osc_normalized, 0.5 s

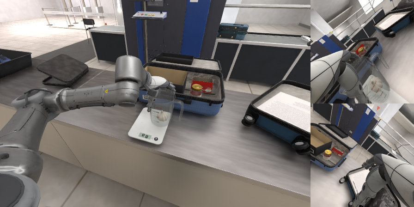R 614 -279 429, 0 0 -100, 100 0 0, 104, tips 9 -10 133, 25 112 135, 7 113 135, -11 113 131. L 583 148 172, 15 -6 -99, -89 42 -16, 104, tips 8 19 129, 25 -120 128, 7 -117 132, -10 -117 129. Camera 137 27 533, 74 25 -63, 32 -95 0

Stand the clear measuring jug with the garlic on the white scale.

[0.000, 0.000, 0.000, 0.000, 0.000, 0.000, -1.00, 0.000, 0.000, 0.000, 0.000, 0.000, 0.000, 0.000, 0.000, 0.000, 0.000, 0.000, 0.000, 0.005, 0.222, -0.086, 0.003, -0.013, -0.002, -1.00, 0.000, 0.000, 0.000, 0.000, 0.000, 0.000, 0.000, 0.000, 0.000, -0.006, 0.012, 0.005]
